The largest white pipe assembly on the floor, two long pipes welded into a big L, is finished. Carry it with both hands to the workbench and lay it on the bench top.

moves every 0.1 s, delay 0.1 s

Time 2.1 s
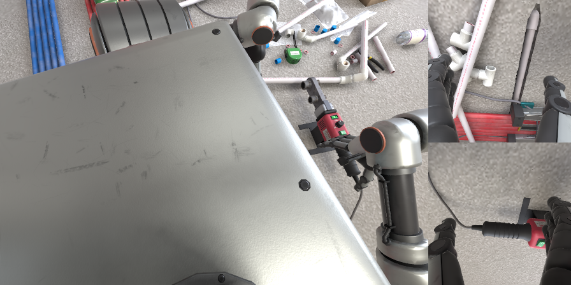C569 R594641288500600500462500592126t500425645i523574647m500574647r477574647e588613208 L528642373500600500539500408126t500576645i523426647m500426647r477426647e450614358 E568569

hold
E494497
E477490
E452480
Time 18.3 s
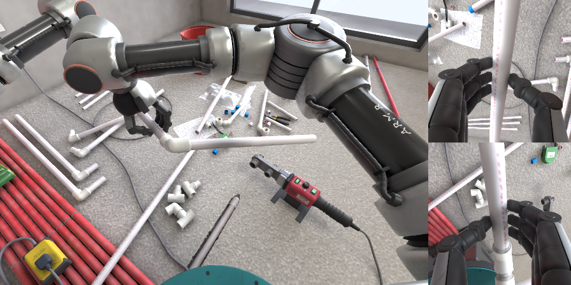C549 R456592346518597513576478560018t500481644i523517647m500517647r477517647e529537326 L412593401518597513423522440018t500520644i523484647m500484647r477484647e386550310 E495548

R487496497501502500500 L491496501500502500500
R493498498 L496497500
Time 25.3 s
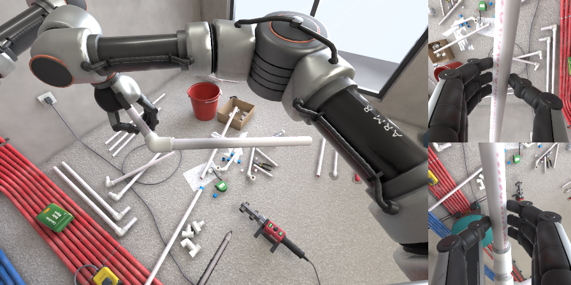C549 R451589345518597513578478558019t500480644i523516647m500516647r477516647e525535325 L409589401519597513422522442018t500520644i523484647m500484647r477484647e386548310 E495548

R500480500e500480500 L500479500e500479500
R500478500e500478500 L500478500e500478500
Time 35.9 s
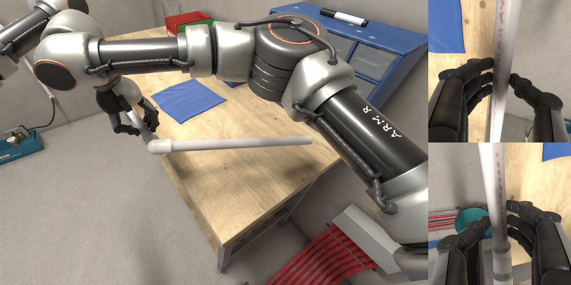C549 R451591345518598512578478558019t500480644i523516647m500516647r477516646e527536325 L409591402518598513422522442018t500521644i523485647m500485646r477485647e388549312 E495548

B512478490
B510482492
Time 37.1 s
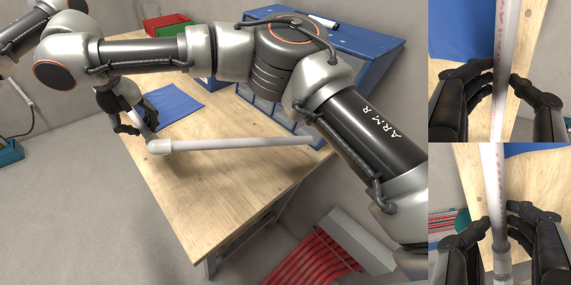C549 R451591345519597513578478558019t500480644i523516647m500516647r477516646e525536325 L409591402518597513422522442018t500521644i523485647m500485646r477485647e386549310 E495548

hold
R501507500500500500500 L501507500
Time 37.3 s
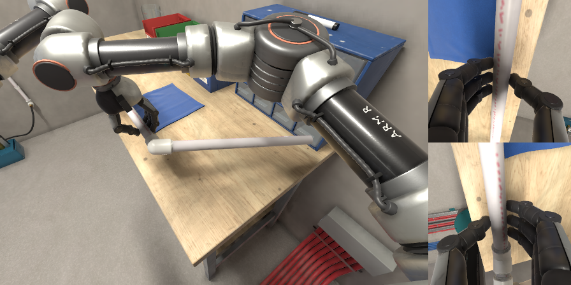C549 R451591345519597513578478558019t500480644i523516647m500516647r477516646e525536325 L409591402518597513422522442018t500521644i523485647m500485646r477485647e386549310 E495548

R503516501499500501500 L503516500499500501500
R505524501498500502500 L504524501498500503500
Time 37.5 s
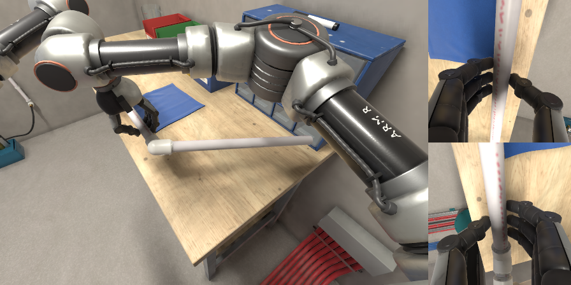C548 R452594345518598512578479559019t500480644i523516647m500516647r477516646e526538326 L410595402518598512422521441018t500521644i523485646m500485646r477485647e386551311 E495548

R506528502498500503500 L505528501498500503500
R505527501499499503500 L504527500498499503500
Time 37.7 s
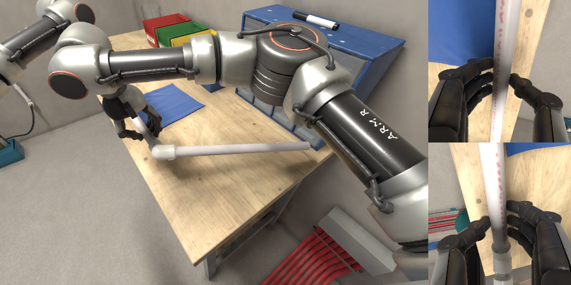C549 R453601346516598510579482559019t500480644i523516646m500516647r477516646e529542327 L411601402515598510421519441018t500521644i523485647m500485646r477485647e388554311 E495548

R503524500 L503524500
R502520500500500501500 L502520500
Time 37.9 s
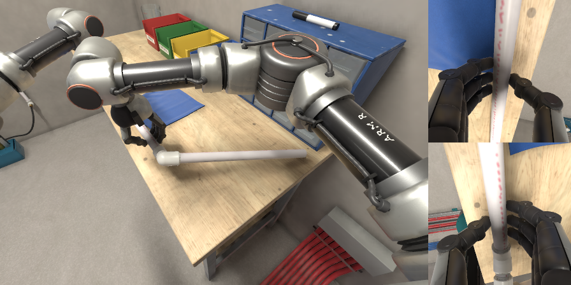C549 R453606346514599510578483560019t500480644i523516646m500516646r477516646e530545328 L411607402513599509422516440018t500521645i523485646m500485646r477485647e388557312 E495548

R501516499 L501515500
R501513500 L501512499t500474488i500516493m500516493
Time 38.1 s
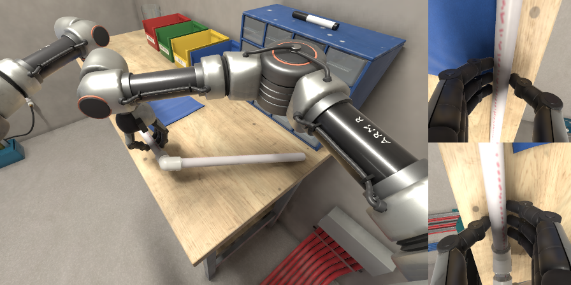C549 R454609346513599509579484559019t500479645i523516646m500516646r477516646e531548329 L412610402514599510422517440019t500521645i523485646m500485646r477485646e389559312 E495548

R501511500r500485494 L501510500
R500510500 L500510500
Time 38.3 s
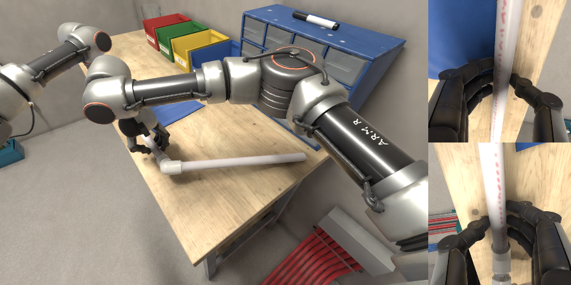C549 R454612346513599510579483560019t500479645i523515646m500515646r477515646e531549329 L412613402514599510422517440019t500522645i523485646m500485646r477485646e389560312 E495548

R500509500e499503500 L500509499
R500505500 L500505499
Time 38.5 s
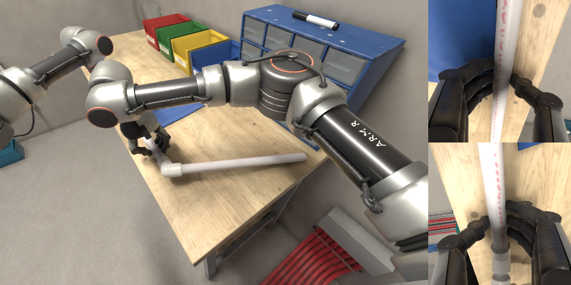C549 R454615346514599510579483559019t500479645i523515646m500515646r477515646e531550329 L412615402514599510422517440019t500522645i523486646m500485646r477485646e388561311 E495548

Rt500526489i500485494m500485494
R500501500 L500502500
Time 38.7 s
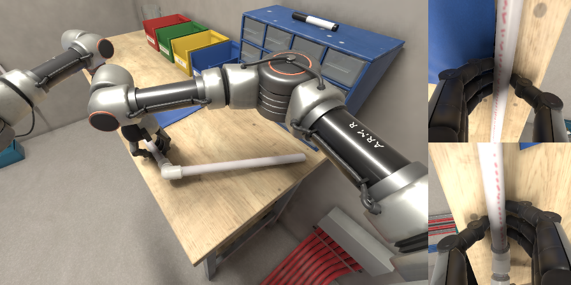C548 R454616346514599510579483559019t500478645i523515646m500515646r477515646e531551329 L412616402514598510422517440019t500522645i523486646m500486646r477485646e388562312 E495548

hold
R500502500t500520492i500488495m500489495r500489496 Lt500479492i500511496m500511496r500510497
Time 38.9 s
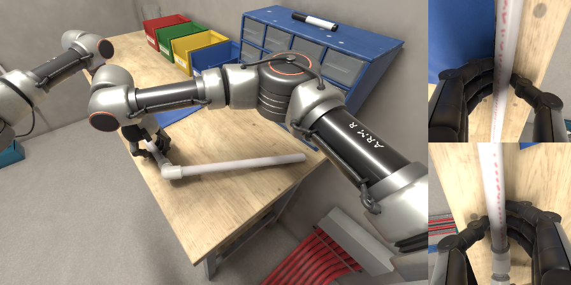C548 R454616346513599510579483559019t500479645i523515646m500515646r477515646e531551329 L412616402514598510422517440019t500522645i523486646m500486646r477486646e388561312 E495548

R500501500t500507498i500496499m500496499r500496499 Lt500493498i500504499m500504499r500504499
Rt500499500i500501500m500501500r500501500 L500501500t500501500i500499500m500499500r500499500
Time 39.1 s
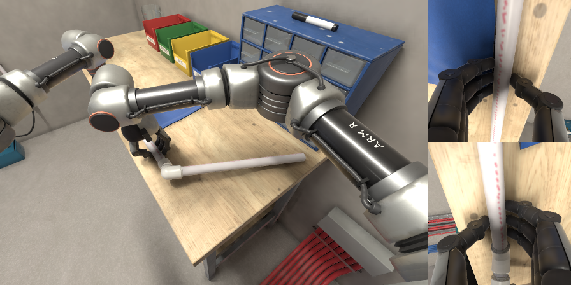C548 R454616346513599510579483559020t500478645i523515646m500515646r477515646e531551329 L412616402514598510422517440019t500523645i523485646m500485646r477485646e388561312 E495548

Rt500499500i500501500m500501500r500501500 Lt500501500i500499500m500499500r500499500
R500500500t500498500i500502500m500502500r500502500 L499501500t500501500i500498500m500498500r500498500
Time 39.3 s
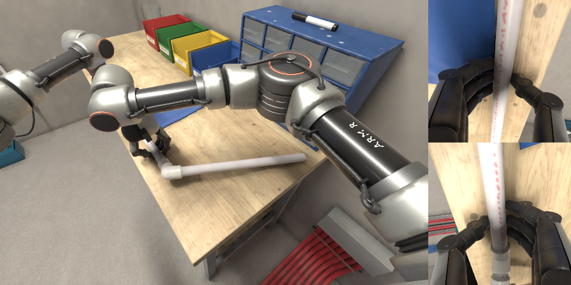C548 R454615346513599510579483559022t500477645i523516646m500516646r477516646e531551329 L412616402514599510422517440022t500524645i523484646m500484646r477484646e388561312 E495548

R500499500t500498500i500502500m500502500r500502500 L499500500t500502500i500498500m500498500r500498500
R499497500t500495500i500507500m500507500r500507500 L500498500t500506500i500492500m500492500r500493500
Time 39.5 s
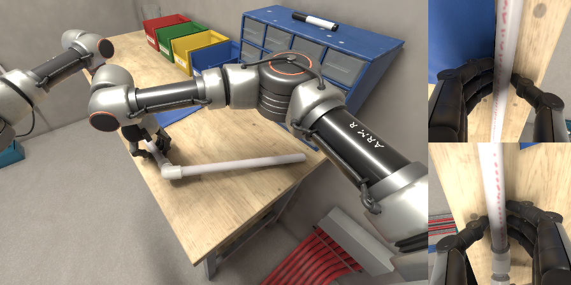C549 R454615346513599510579483559024t500476645i523517646m500517646r477517646e531551329 L412616402514599510422517440023t500524645i523483646m500483646r477483647e389561312 E495548

R498491499t500489499i500513500m500513500r500513500 L499491499t500513499i500486500m500486500r500485500
R498483497t500485499i500517500m500517500r500517500 L498482497t500516499i500482500m500482500r500482500
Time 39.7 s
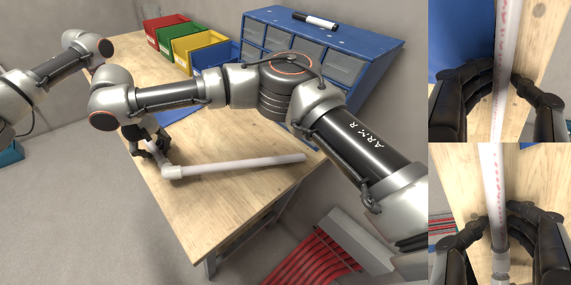C549 R454614346513599510579483560029t500474645i523520646m500520646r477520646e531550329 L412615402514599510422517440029t500527645i523480646m500480646r477480646e388560311 E495548

R500475494t500483499i500519500m500519500r500519500 L499475494t500518499i500481500m500481500r500480500e492486496
R501469491t500481500i500520500m500520500r500520500e503482499 L502470491t500518500i500481500m500481500r500481500
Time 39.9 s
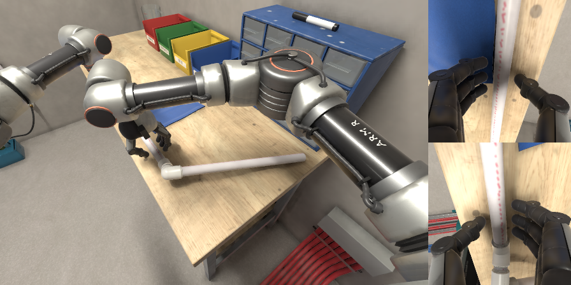C549 R453608344513599510579483560052t500463645i523533646m500533646r477533646e531547329 L411608401514599510422517440054t500538645i523466646m500466646r477466647e387557311 E495548

R503466488t500481500i500520500m500520500r500520500e504478499 L505465488t500519500i500480500m500480500r500481500
R506465485t500481500i500520500m500520500r500520500e506477499 L507464485t500518500i500480500m500480500r500481500
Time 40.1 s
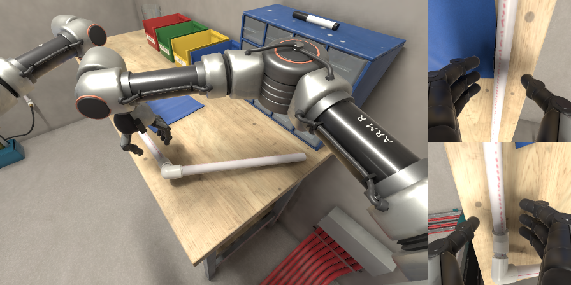C549 R454602343513599510579483559069t500456645i523542647m500542647r477542647e532541329 L412603399514599510422517440070t500546645i523458647m500458647r477458647e384553309 E495548

R508468484t500480500i500519500m500519500r500519500 L508468484t500520500i500480500m500482500r500482500
R508472484t500478499i500515500m500515500r500515500e507475497 L510472485t500521500i500485500m500483500r500485500
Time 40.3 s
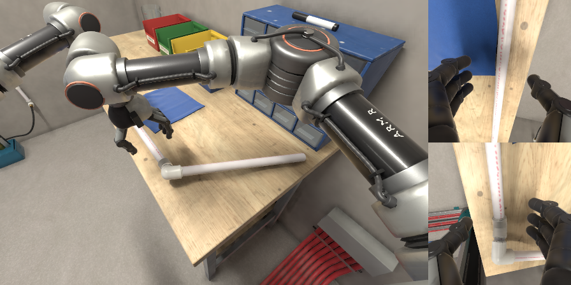C549 R455594339513599510579483559091t500445645i523554647m500554647r477554647e534537329 L413595395513599510422517440092t500556645i523446647m500446647r477446647e381551308 E495548

R507477486t500481500i500517500m500517500r500517500e506471495 L509478487t500517500i500483500m500486501r500482500
R506482488t500488500e505479496 L507482489t500512499r500487499
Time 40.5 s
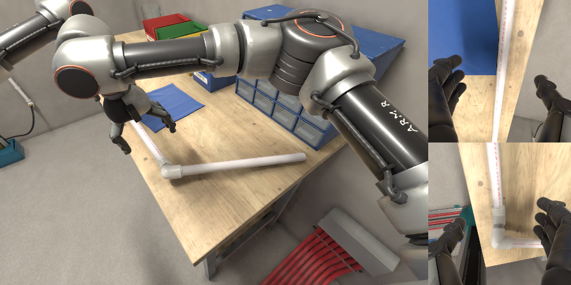C549 R457588336513599510579483559113t500433645i523564647m500564647r477564647e536530327 L416589392513599510422517440115t500568646i523436647m500436647r477437647e380548306 E495548

R505487491t500495500 L506486492t500504500m500493500
R504490494 L505491494t500502500
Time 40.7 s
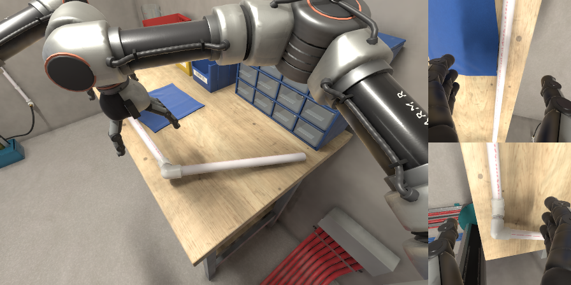C548 R458585333513599510579483559126t500425645i523573647m500573647r477573647e537527327 L417585390513599510422517440126t500575645i523426647m500429647r477427647e379547306 E495548

R502495497 L503496497
hold
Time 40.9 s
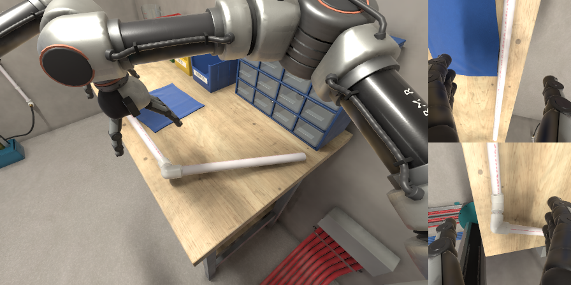C549 R459583332513599510579483560126t500425645i523574647m500574647r477574647e537527327 L418583388514599510422517440126t500576645i523426647m500426647r477426646e379546305 E495548

hold
hold
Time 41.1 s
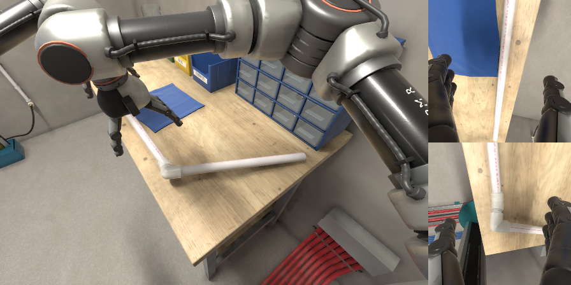C549 R459583332513599510579483559126t500425645i523574647m500574647r477574647e537527327 L418583388514599510422517440126t500576645i523426647m500426647r477426646e379546305 E495548

hold
hold
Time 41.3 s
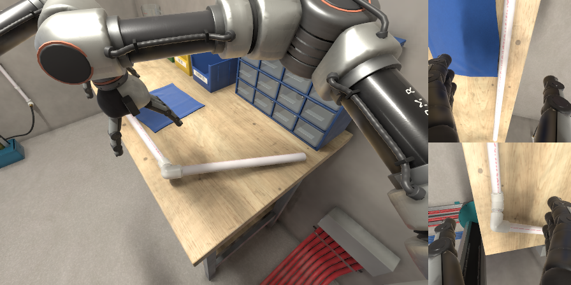C549 R459583332513599510579483559126t500424645i523574647m500574647r477574647e537527327 L418583388514599510422517440126t500576645i523426647m500426647r477426646e379546305 E495548

hold
hold
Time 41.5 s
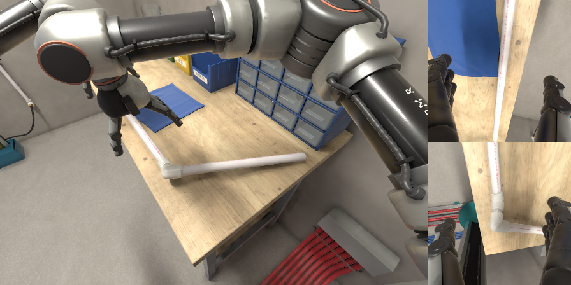C549 R459583332513599510579483559126t500424645i523574647m500574647r477574647e537527327 L418583388514599510422517440126t500576645i523426647m500426647r477426646e379546306 E495548

hold
hold
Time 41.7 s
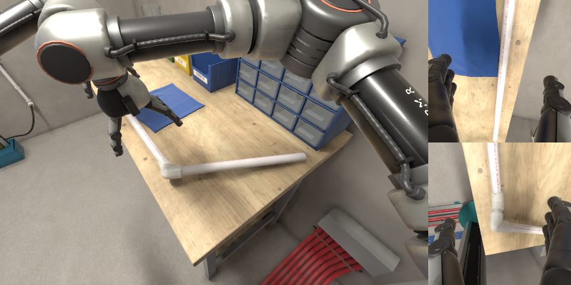C549 R459583332513599510579483559126t500424645i523574647m500574647r477574647e537527327 L418583388514599510422517440126t500576645i523426647m500426647r477426646e379546305 E495548

hold
hold
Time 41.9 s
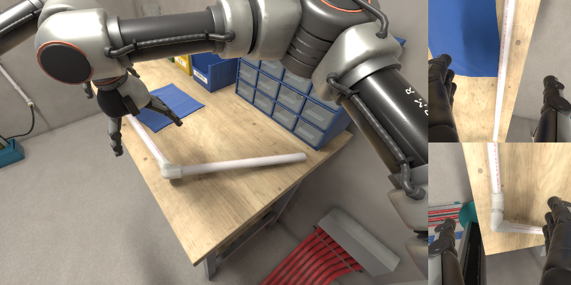C549 R459583332513599510579483559126t500424645i523574647m500574647r477574647e537527327 L418583388514599510422517440126t500576645i523426647m500426647r477426646e379546305 E495548

hold
hold
